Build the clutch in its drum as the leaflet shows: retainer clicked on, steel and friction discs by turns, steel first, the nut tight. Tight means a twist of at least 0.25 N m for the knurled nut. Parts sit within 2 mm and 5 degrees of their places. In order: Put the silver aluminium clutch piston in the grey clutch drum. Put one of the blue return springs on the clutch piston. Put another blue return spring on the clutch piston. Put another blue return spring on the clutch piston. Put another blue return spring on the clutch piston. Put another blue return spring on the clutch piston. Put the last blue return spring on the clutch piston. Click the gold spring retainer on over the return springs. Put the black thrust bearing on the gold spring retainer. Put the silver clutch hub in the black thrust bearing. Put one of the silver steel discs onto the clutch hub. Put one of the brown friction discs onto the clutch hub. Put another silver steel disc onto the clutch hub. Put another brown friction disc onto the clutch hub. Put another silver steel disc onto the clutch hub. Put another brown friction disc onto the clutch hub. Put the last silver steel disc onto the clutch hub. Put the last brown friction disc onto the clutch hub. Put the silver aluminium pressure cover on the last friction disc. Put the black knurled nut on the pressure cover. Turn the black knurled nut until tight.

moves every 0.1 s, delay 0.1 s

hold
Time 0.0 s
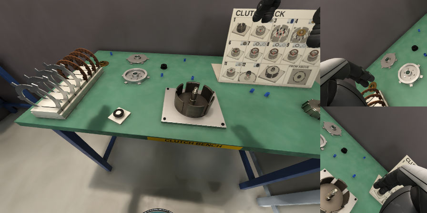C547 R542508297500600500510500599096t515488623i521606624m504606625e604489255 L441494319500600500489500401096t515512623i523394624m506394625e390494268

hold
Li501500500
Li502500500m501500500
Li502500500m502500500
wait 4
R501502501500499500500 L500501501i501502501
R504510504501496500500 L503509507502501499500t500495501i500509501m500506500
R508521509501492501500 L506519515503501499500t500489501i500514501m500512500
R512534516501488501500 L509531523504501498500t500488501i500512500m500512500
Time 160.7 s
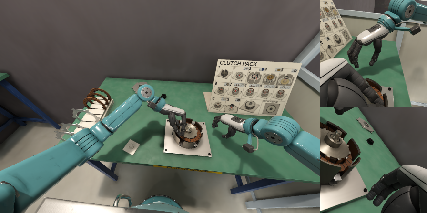C547 R571619320495599511458488590040t515519624i523574625m507574625e624576234 L523607311523571433405501468000t515461624i517449625m506456568e437592290

L504498498514513497500
L504498498514513497500
L504498497515514497500
L504498498515514498500
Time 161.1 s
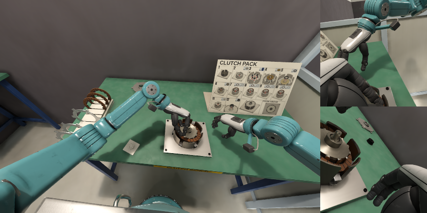C547 R571619320495599511458488590040t515519624i523574625m507574625e624576234 L524607311514583445401510489000t515461624i517449625m506456568e440589293

L503498498514514498500
L503499498513514499500
L503499498514514499500
L503500498514514499500
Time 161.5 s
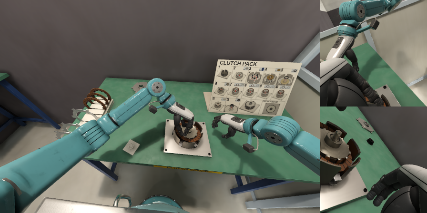C547 R571619320495599511458488590040t515519624i523574625m507574625e624576234 L525607311507592461401512512000t515461624i517449625m506456568e443586295

L502500498514515499500
L502500498513515499500
L502500498513515499500
L501501498513515500500
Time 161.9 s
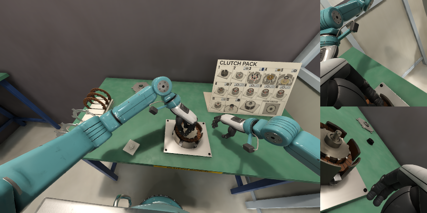C547 R571619320495599511458488590040t515519624i523574625m507574625e624576234 L526607311502598479407509535000t515461624i517449625m506456568e445583297

L501503498513515500500
L501504499511513500500i500502499
L501506499509511500500
L501512500505507500500
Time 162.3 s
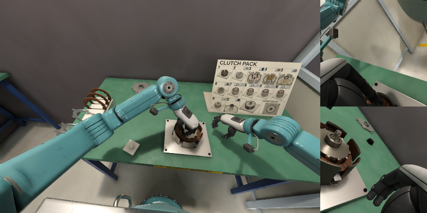C547 R571619320495599511458488590040t515519624i523574625m507574625e624576234 L526608311500600496416502554000t515460624i517449625m506456568e447581299

L501517501
L500516501500500500500
L500512500
L499508499
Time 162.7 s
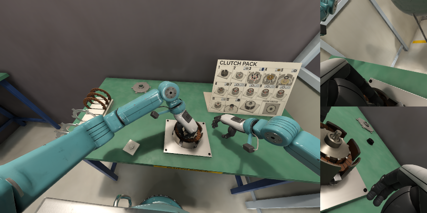C547 R571619320495599511458488590040t515519624i523574625m507574625e624575234 L527614311500600499418500557000t515460624i517449625m506456568e447582298

L499508499
L499508499t501495498i501505498
L499507499t501491497i502509497m500500499
L499506499t501490496i502511496m500500497
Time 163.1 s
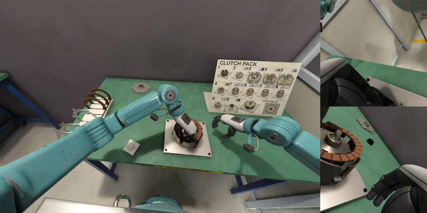C547 R571619320495599511458488590040t515519624i523574625m507574625e625576234 L526617311500600500418500557000t515460624i517449625m506456568e447583297

Lt501491497i501509497
Lt501490497i500510496m500500497
Lm500499498
Lt501489497i501511496m500499498
L500494500t502489497
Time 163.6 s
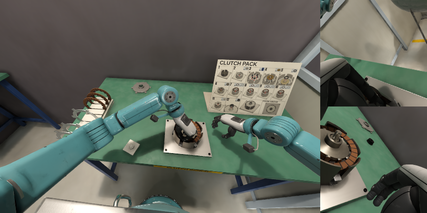C547 R571619320495599511458488590040t515519624i523574625m507574625e624576234 L526618310500600500418500557000t514459624i517450625m506456564e447584296

L500482500
L501472500t501497499i501503499m500499499
L501470500m500500501
L500477501m500501503
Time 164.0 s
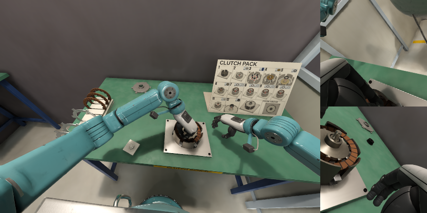C547 R571619320495599511458488590040t515519624i523574625m507574625e624576234 L526612310500600500418500557000t514460624i517449625m506455563e447582298

L500489500m500501504
hold
Lm500500502
L500500500
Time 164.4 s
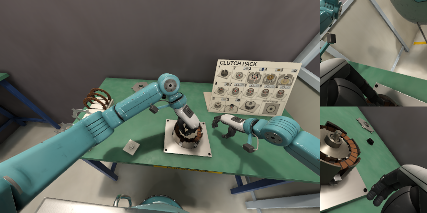C547 R571619320495599511458488590040t515519624i523574625m507574625e624576234 L526606310500600500418500557000t514460624i517449626m506456567e447579300

L501500502500499500500i501503499
L503499510501493500500
L506498519501487500500
L508498525501482500500t501497499i500503499
L509498528501480500500
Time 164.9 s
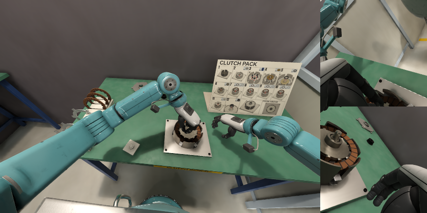C547 R571619320495599511458488590040t515519624i523574625m507574625e624576234 L527605314500600500413500549000t515460624i518449626m506456568e448579300

L509499529501480500500
L508500529500480499500
L506502526500480499500
L505504522500481500500
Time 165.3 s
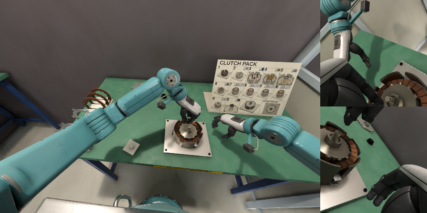C547 R571619320495599511458488590040t515519624i523574625m507574625e624576234 L531605326500600500403500522000t515460624i517449626m506456568e450577301

L503510514500485500500
L501516506500490500500t500497498
L500520501500495500500
L500519500
